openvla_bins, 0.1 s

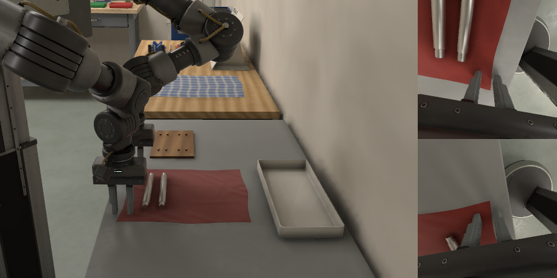R -196 158 1015, -2 92 40, -100 -1 -3, 23. L -202 78 1205, -2 92 39, -100 -1 -3, 23. Base. Camera 569, 2 -92 -39

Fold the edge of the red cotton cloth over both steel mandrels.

129 129 129 128 128 128 54 129 129 128 128 128 128 53 128 128 128
